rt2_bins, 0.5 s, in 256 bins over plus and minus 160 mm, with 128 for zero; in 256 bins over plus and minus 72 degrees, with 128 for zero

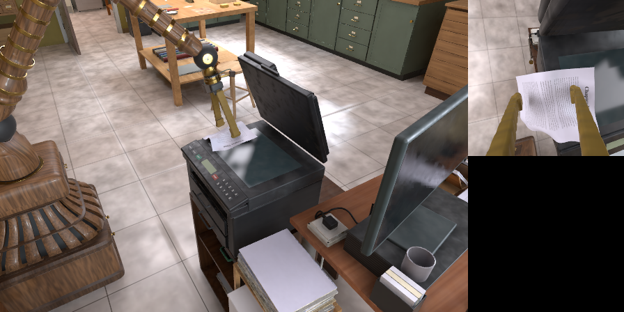R 873 -389 843, 16 -19 -97, -4 -98 18, 137. Camera 311 -1480 1585, 38 71 -59, 87 -49 -3

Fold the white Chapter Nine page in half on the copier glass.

0 132 127 128 129 136 122 12
